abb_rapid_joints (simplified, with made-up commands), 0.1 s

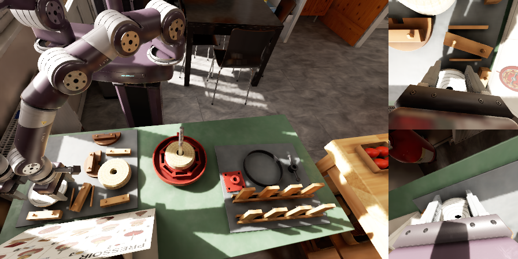R joints 11 54 49 58 -2 19 -100, 456 -269 44, 1 -1 -100, -100 -3 -1, 58. L joints -41 85 7 49 -1 39 -47, 449 -140 41, -1 2 -100, 100 3 -1, 58. Torso joints 883. Base. Camera 677 279 760, -60 5 -80, -4 100 9
T_ROB_R: MoveAbsJ [10.9,53.7,48.6,58.3,-2.3,18.6,-100.4], v10, fine, tool0;
T_ROB_R: g_MoveTo 58.4;
T_ROB_L: MoveAbsJ [-40.5,85.4,7.3,49.0,-1.0,39.1,-46.8], v10, fine, tool0;
T_ROB_L: g_MoveTo 58.0;
Set_torso [883.1];
Set_base [0.0,0.0,0.0];

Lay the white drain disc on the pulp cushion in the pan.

T_ROB_R: MoveAbsJ [10.9,51.2,48.8,60.2,0.2,19.6,-102.9], v100, fine, tool0;
T_ROB_R: g_MoveTo 55.9;
T_ROB_L: MoveAbsJ [-40.6,82.7,7.6,50.8,-0.2,38.8,-47.3], v150, fine, tool0;
T_ROB_L: g_MoveTo 56.0;
Set_base [0.1,0.0,0.0];
